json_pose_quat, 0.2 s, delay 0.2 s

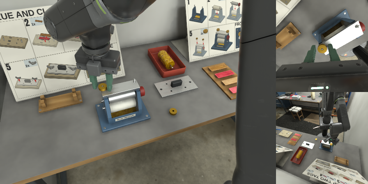R 583 -11 129, 0 0 -100, -78 -62 -1, 35. Base. Camera 210 187 535, 50 -47 -72, -66 -75 2
{"arm": {"position": [0.583, -0.011, 0.129], "rotation": [0.003, -0.900, 0.436, -0.001], "gripper": 0.035}, "base": [0.000, 0.000, 0.000]}

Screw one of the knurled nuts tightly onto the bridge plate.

{"arm": {"position": [0.584, -0.011, 0.129], "rotation": [0.002, -0.934, 0.356, -0.001]}}
